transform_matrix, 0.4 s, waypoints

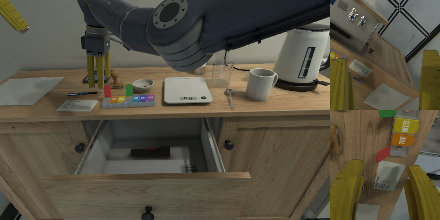R 785 -265 904, 15 8 -99, -47 88 0, 71. L 724 31 1109, 0 0 -100, 36 93 0, 110. Camera 312 175 1163, 38 -75 -54, -90 -44 -4
right matrix: -0.870 -0.470 0.147 0.785 -0.463 0.883 0.082 -0.265 -0.168 0.003 -0.986 0.904; gripper: 0.071
left matrix: -0.935 0.356 0.000 0.724 0.356 0.935 0.000 0.031 -0.001 0.000 -1.000 1.109; gripper: 0.110

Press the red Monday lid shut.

right matrix: -0.870 -0.470 0.149 0.784 -0.463 0.883 0.082 -0.263 -0.170 0.002 -0.985 0.886; gripper: 0.070
left matrix: -0.935 0.355 0.000 0.724 0.355 0.935 0.000 0.031 0.000 0.000 -1.000 1.109
